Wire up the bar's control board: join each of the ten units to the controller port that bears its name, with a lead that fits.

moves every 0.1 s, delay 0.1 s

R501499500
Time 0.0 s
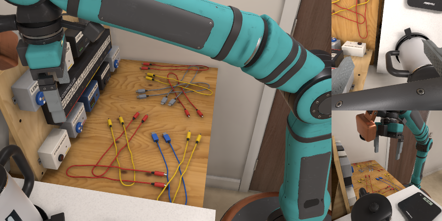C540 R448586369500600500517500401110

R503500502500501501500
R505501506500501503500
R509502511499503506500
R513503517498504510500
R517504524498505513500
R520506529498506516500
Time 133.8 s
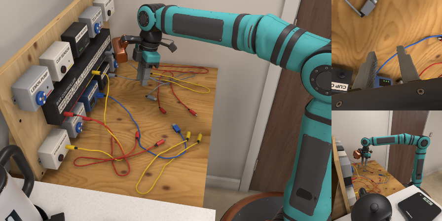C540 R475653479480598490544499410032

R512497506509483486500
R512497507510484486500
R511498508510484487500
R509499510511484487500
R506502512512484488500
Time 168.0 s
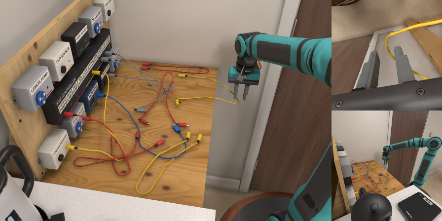C540 R569684494500600500402500519024

R501496500
R501492500
R501485500
R502479499
R500473500502499500500
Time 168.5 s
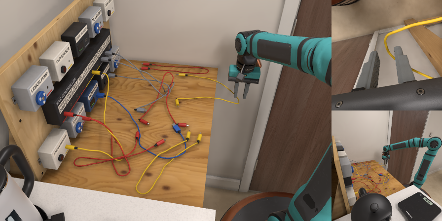C540 R569682494500600500402500519024

R497468502503496499500
R492467504505493499500
R488468507507489499500
R485471508509487499500
R484474509509486500500
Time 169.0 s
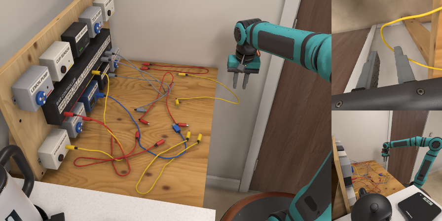C540 R567671495501600505401500511024

R485477507509488500500
R487481506507489500500
R490484505506491500500
R493487504505493501500
R495491502
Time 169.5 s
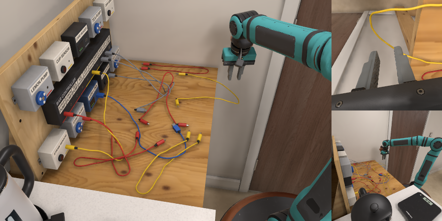C540 R561663498500599515400501496024

hold
hold
hold
hold
hold
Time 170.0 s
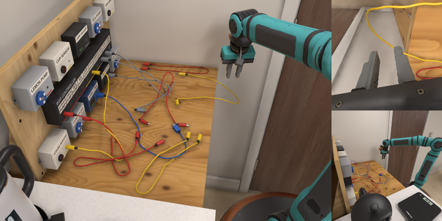C540 R560662499499598517400500493024

hold
hold
hold
hold
hold
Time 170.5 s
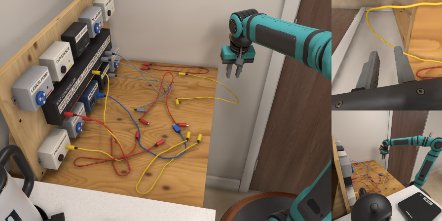C540 R560662499499598517400500493024

hold
hold
hold
hold
hold
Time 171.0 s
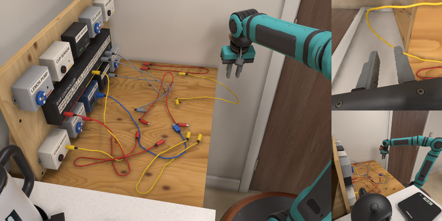C540 R560662499499598517400500493024

hold
hold
R500499502501498500494
R497499504503495500500
R494500507505492500500
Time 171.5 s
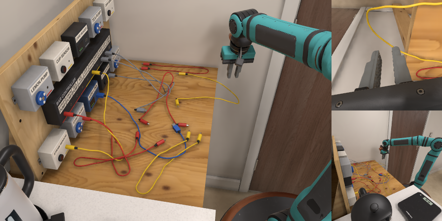C540 R560662499499598518400500493018

R491500509506489501500
R489500511508485502500
R486500514509483503500
R484500515510481503500
R482500516511480504500
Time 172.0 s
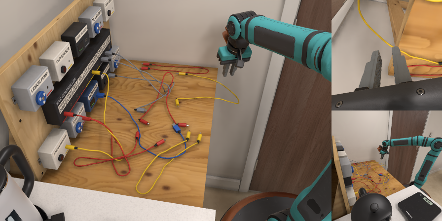C540 R556662503493596526403500476018

R482500516511480504500
R482499516511480505500
R483499516510480505500
R482499516510480506500
R482499515510480507500
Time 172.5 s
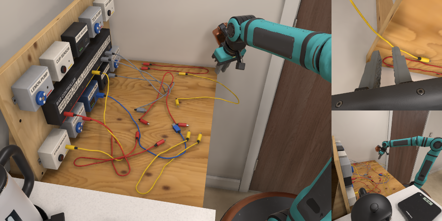C540 R549662510480592535413500451018

R482499515510480507500
R482499514509480508500
R482499514508480508500
R482499514508480509500
R482499514508480509500
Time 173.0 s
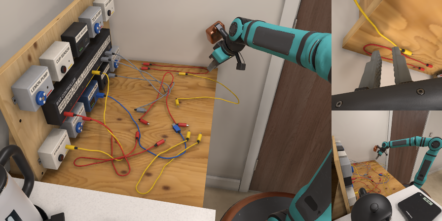C540 R541663516462585538429500430018

R482499514508480510500
R481499513507480510500
R482498513506480510500
R482498512506480510500
R481498512505480510500
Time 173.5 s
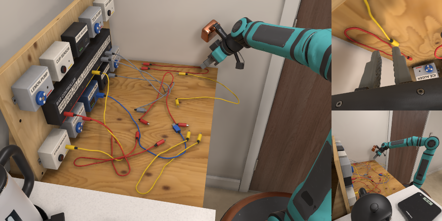C540 R534663521443576532450500413018

R482498512505480511500
R482499512504480511500
R481500511503480511500
R478505511502482511500
R475512510502484510500
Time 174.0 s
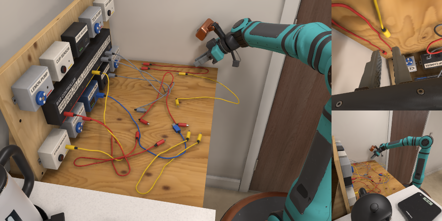C540 R526663526427565519475500403018

R475519508501488507500
R477523505
R482521502
R486517500
R492511500
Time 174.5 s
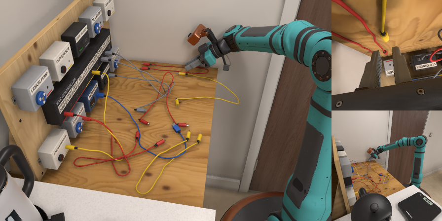C540 R517670529420560510487500401018

hold
hold
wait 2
R499500499
R498501499
R496504499500500501500
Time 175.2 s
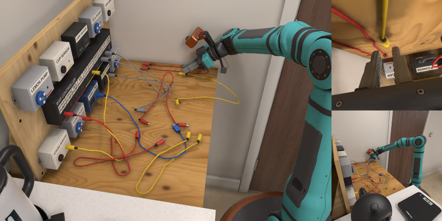C540 R515673529420560510487500401018

R496506500
R496508500
R497508500
R499507499
R500505499
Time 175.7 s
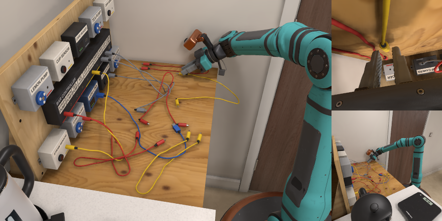C540 R513676529420559510487499401018

R501503499
hold
hold
R501500500500500500482
hold
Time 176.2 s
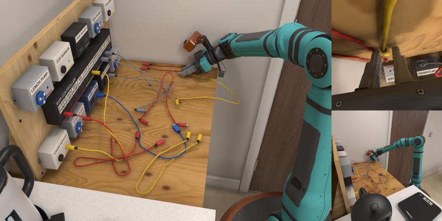C540 R513677529420559510487500401018

hold
hold
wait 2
R501494499
R501488499
R500478498
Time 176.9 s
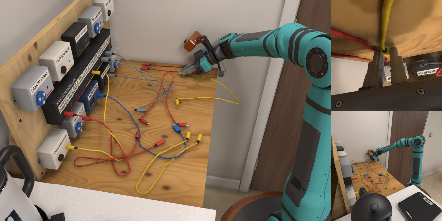C540 R513677530420559510487499401012

R500469498
R496461495
R491456492500501500500
R484454487
R479455483500502500500
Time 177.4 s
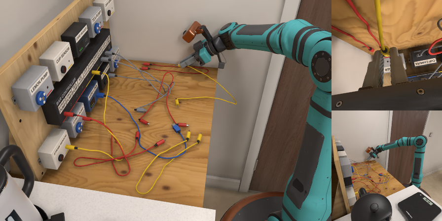C540 R512665528420559510487499401012

R475458478
R471462475500502500500
R468468472
R466473469500502500500
R464478467
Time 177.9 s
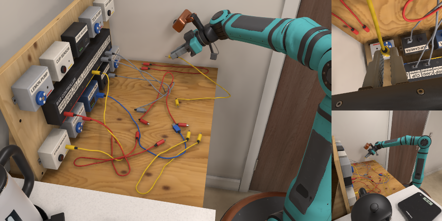C540 R501650520421560512484499401012

R464482465
R464484464
R464486464500501501500
R464485463
R463485463
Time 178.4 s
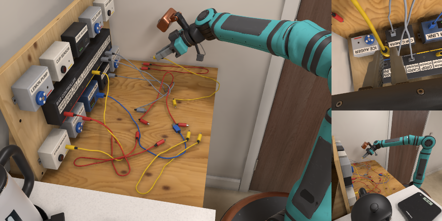C540 R487644507421560513483499401012

R462485464500501500500
R462487465500501500500
R460489468
R457493472
R454499478500501501500
